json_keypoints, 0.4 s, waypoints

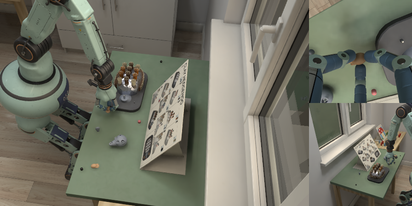R 285 -91 57, 0 0 -100, 82 57 0, 16, tips 0 -17 146, 13 8 145, -13 8 145. Base. Camera 587 -961 1210, -6 62 -78, 99 13 2
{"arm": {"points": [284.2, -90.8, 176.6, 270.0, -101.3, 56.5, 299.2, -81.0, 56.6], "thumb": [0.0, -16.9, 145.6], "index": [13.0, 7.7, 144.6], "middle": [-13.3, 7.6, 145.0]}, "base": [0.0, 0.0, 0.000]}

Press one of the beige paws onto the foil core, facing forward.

{"arm": {"points": [290.8, -52.4, 176.2, 282.6, -58.6, 56.2, 299.4, -47.1, 56.2], "thumb": [0.0, -13.9, 144.5], "index": [11.0, 5.7, 143.6], "middle": [-10.6, 5.9, 143.9]}, "base": [0.1, -0.2, 0.000]}
